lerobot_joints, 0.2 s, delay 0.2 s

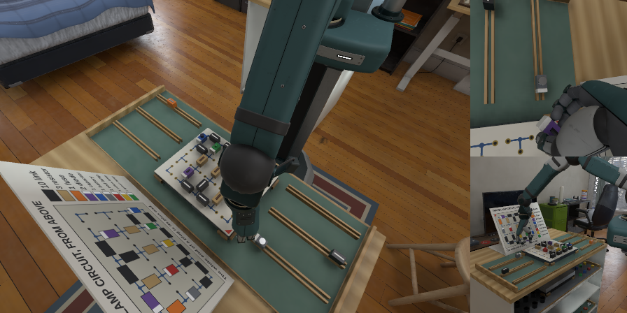R joints -3 56 82 42 -28, 588 21 106, -52 -31 -80, 68 41 -60, 11, tips 17 47 120, 22 72 99, 5 75 105. Torso joints 716. Base. Camera 785 68 599, -53 -20 -83, -43 90 5
{"j1.pos": -2.6, "j2.pos": 55.7, "j3.pos": 82.3, "j4.pos": 42.2, "j5.pos": -28.5, "grip.pos": 11, "thumb_x.pos": 17.3, "thumb_y.pos": 47.5, "thumb_z.pos": 120.0, "index_x.pos": 22.4, "index_y.pos": 72.0, "index_z.pos": 99.0, "middle_x.pos": 5.1, "middle_y.pos": 74.9, "middle_z.pos": 104.8, "t1.pos": 716.2, "forward.pos": 0.0, "left.pos": 0.0, "turn_left.pos": 0.0}

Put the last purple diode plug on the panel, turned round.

{"j1.pos": 0.3, "j2.pos": 55.7, "j3.pos": 82.2, "j4.pos": 42.0, "j5.pos": -14.3, "grip.pos": 0, "thumb_x.pos": 18.9, "thumb_y.pos": 56.0, "thumb_z.pos": 115.7, "index_x.pos": 22.3, "index_y.pos": 70.3, "index_z.pos": 98.9, "middle_x.pos": 5.1, "middle_y.pos": 73.4, "middle_z.pos": 104.7, "t1.pos": 716.2, "forward.pos": 0.0, "left.pos": 0.0, "turn_left.pos": 0.0}
